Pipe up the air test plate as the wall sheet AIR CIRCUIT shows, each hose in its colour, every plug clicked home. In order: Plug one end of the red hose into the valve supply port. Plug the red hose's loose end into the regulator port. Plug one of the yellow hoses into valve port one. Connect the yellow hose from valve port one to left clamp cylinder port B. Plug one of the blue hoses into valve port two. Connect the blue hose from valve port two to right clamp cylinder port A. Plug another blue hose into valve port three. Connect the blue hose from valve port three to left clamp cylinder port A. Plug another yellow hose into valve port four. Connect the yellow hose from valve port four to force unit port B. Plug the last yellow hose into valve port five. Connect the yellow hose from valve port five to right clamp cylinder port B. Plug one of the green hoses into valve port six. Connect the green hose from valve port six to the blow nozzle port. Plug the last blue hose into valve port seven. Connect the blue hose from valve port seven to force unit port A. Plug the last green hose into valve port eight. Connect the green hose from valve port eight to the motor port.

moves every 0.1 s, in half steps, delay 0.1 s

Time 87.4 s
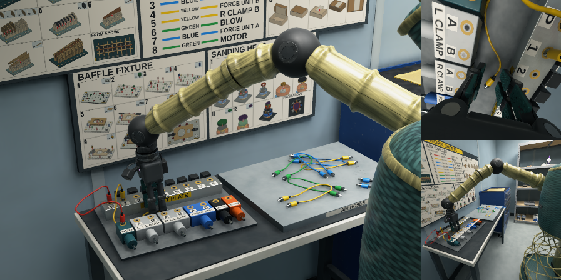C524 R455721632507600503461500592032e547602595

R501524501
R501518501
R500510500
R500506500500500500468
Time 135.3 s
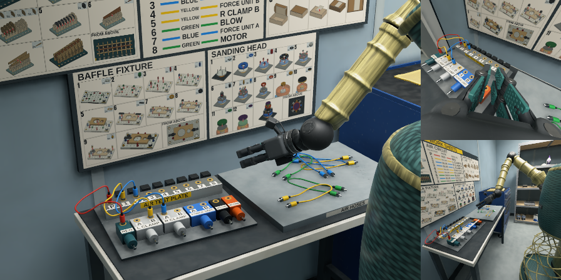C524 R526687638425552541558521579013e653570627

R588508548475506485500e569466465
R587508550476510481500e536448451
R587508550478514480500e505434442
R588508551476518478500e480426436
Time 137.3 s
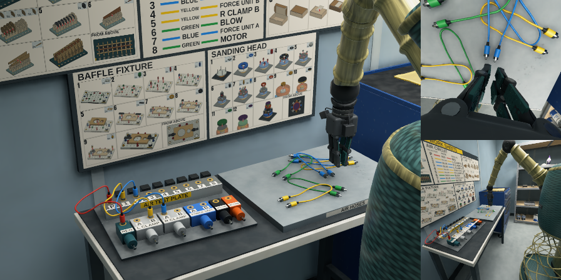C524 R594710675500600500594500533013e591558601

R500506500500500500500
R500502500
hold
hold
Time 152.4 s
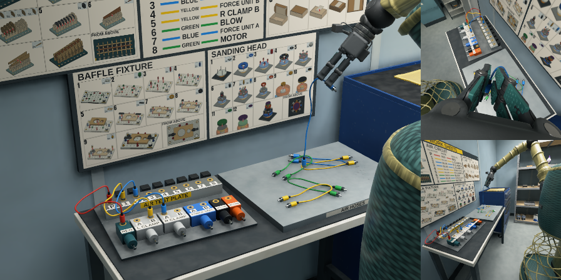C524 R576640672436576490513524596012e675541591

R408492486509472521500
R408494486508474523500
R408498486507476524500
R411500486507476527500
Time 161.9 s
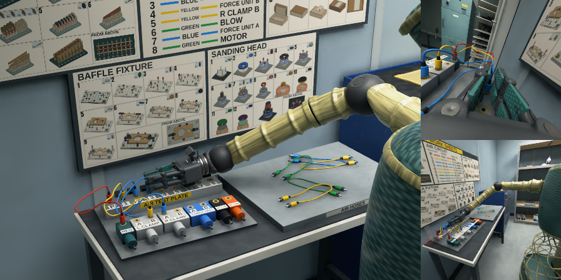C524 R451712650410510459458500591012e604646646

R500496500
R501494501501500496500
hold
hold
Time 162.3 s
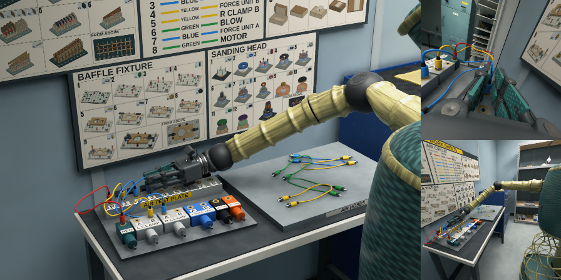C524 R451712650410512459458500591012e603644646

hold
hold
hold
hold
hold
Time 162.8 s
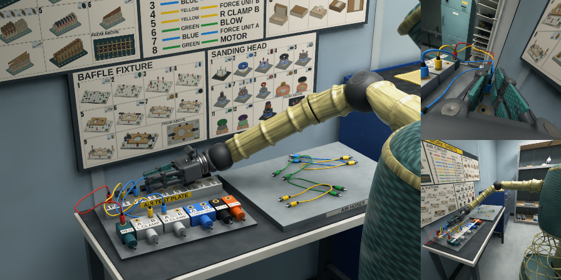C524 R451712650410512459458500591012e603644646

hold
hold
hold
hold
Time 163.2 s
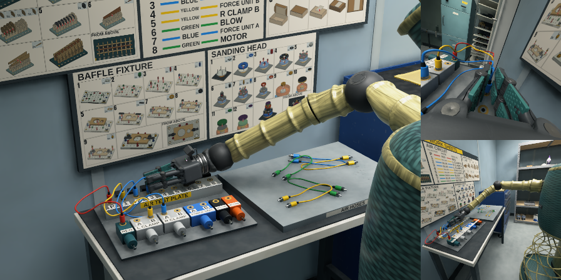C524 R451712650410512459458500591012e603644646

hold
hold
hold
hold
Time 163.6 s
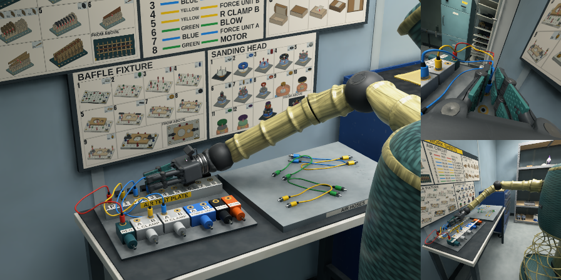C524 R451712650410512459458500591012e603644646

hold
hold
hold
hold
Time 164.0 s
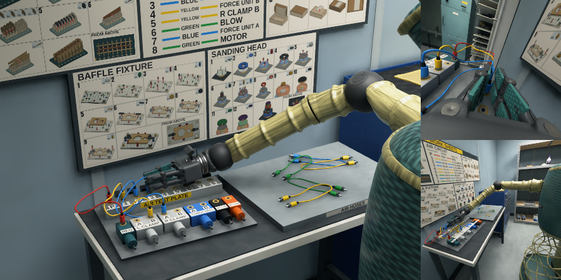C524 R451712650410512459458500591012e603644646

hold
hold
hold
hold
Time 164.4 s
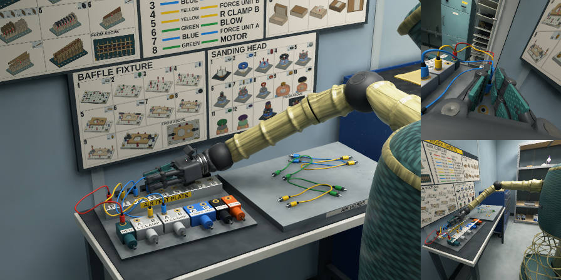C524 R451712650410512459458500591012e603644646

R503498500
R503500500501500501512
hold
hold
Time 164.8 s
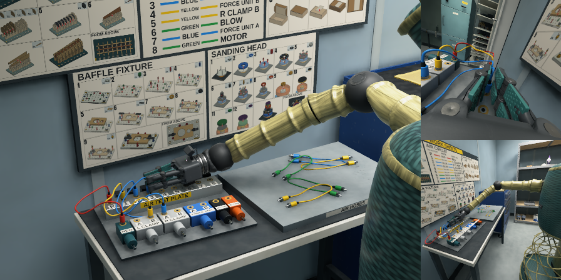C524 R451712650410512459458500591019e604645646

R499500499
R499500499
R504498501
R514496506
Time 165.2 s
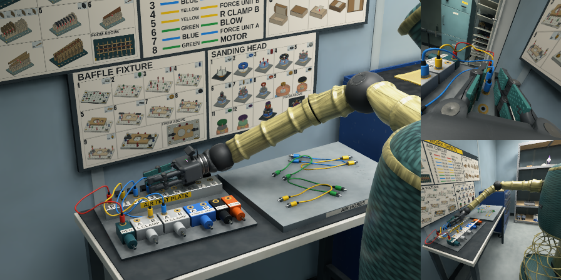C524 R452712651410512459458500591025e604645647

R528492512
R541484516
R553472524
R556464524500500497500
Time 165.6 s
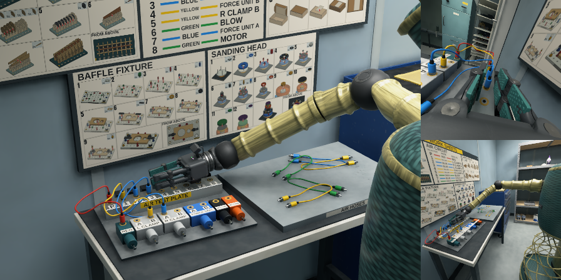C524 R459709653410512459459500591025e612641649

R551460521503500492500
R537460509506500489500
R521468496507500482500
R510478487510500476500
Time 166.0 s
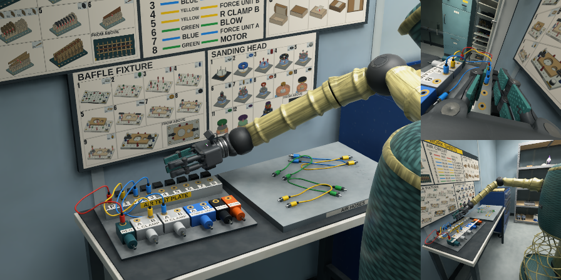C524 R468701657410519460459500591025e619627649

R500486480513498473500
R496494479513500471500e465418472
R497498489509500480500e488462487
R500500497e514512506
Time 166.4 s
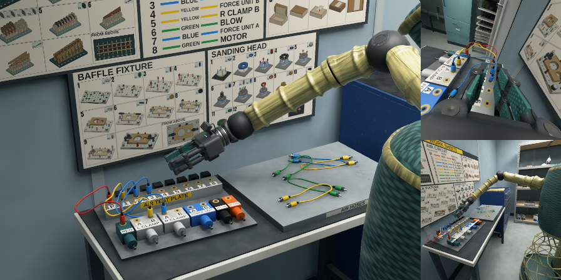C524 R469699653416539463459500591025e615613645

Re527538516
R500500500e531544518
Re529544516
Re527542513
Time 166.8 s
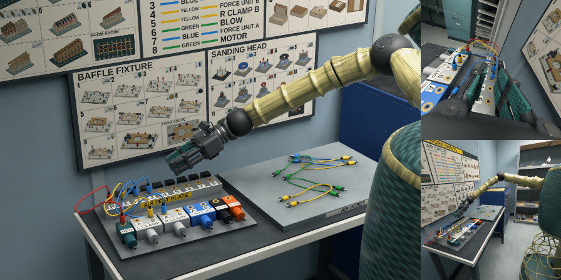C524 R469699653416540463459500591025e621622648

Re525542512
Re522546512
Re524546510
Re522546509
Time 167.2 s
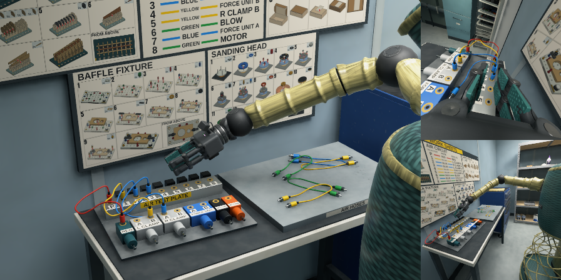C524 R469699653416540463459500591025e626631651

R499498499501500499497e515542507
R497498491504500487500e494486497
R498498480510500476500
R493494473513500471500
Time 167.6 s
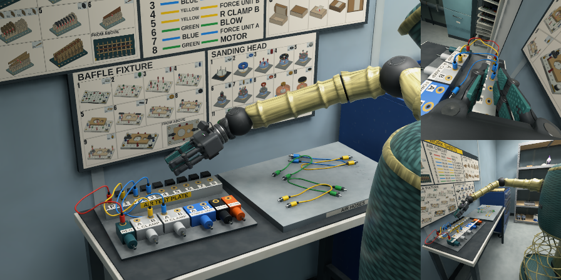C524 R469699652419546464459500591022e625628650

R496498473513502468500
R499500479515502466500
R499500482515500466500
R498502477515500466500
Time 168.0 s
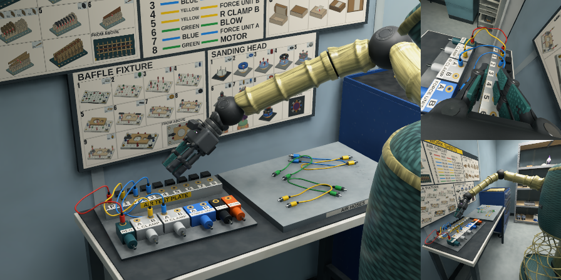C524 R468699647432567470460500592022e611605641

R498506477515500466500
R498510480515500466500
R499512482515500466500e415436429
R498512480515502466500e415446426
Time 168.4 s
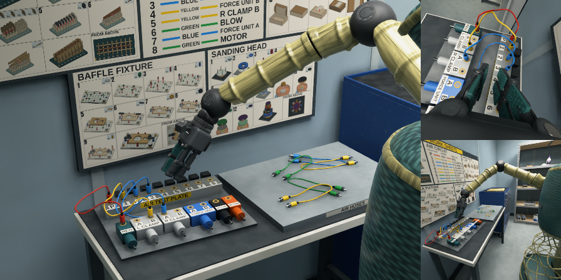C524 R468701643450584478460500592022e594589627

R499512479515502466500
R499512479515500466500
R498512480513500468500
R498512480513502468500
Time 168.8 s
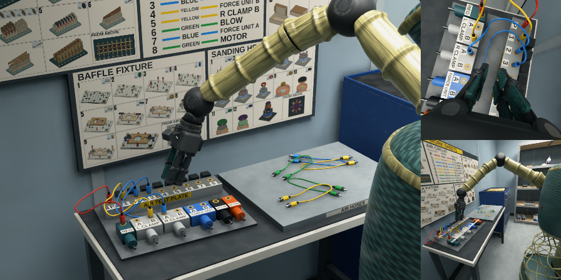C524 R468703639471595488461500592022e576581611

R498514477512502469500
R498518477508502470500
R499524482502504473500
R500528486495504480500
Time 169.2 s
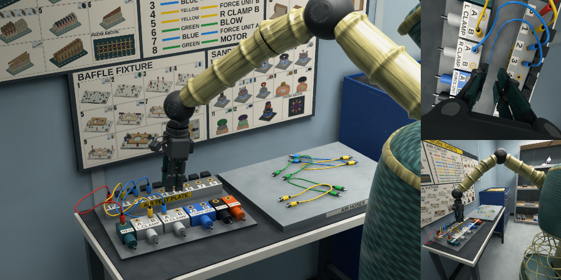C524 R468707635492600495463502593022e562582599

R500528486492502486500
R500522492492502491500
R500516494493500496500
R501508499
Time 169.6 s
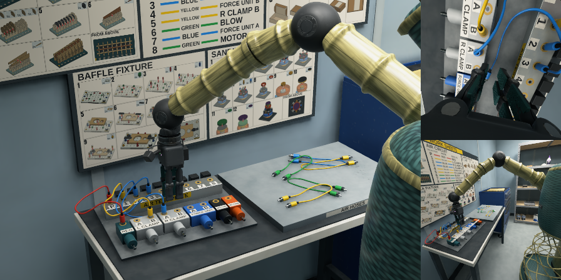C524 R468712633502599489466511593022e558589600

R501502499499500499500
hold
hold
R490502498503504509493e507496504
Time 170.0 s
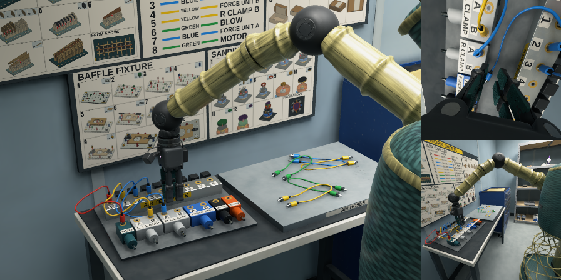C524 R468713632503599488466512593022e558589600

R480502494505508514500e510490502
R472502488508512520500
R465508487509512524500
R472522491507508519500
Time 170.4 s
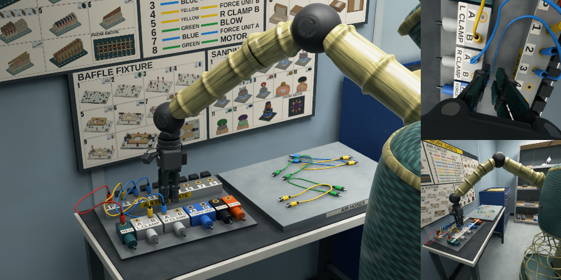C524 R463714631490599493471504596015e559586599

R482536495504506510500
R489544497
R490540496
R494530497
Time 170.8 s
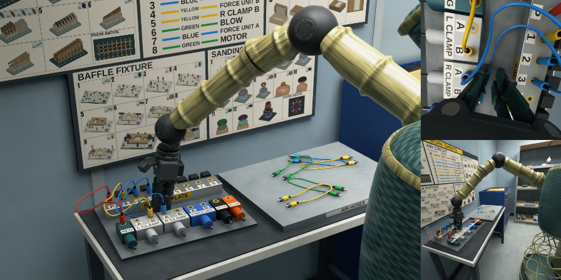C524 R459721630484599495474500597015e556591598

R499518499
R500506500
hold
R500500500500500500485
